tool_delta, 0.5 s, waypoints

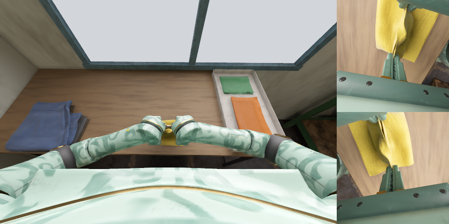R 52 560 219, -2 94 35, 1 -35 94, 3. L -51 560 219, 2 93 36, 0 36 -93, 2. Base. Head 0 60. Camera 1408, 0 87 50, 100 0 0

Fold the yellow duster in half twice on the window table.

R500494501499500500502 L500506501501500500503 B500500500 E500498
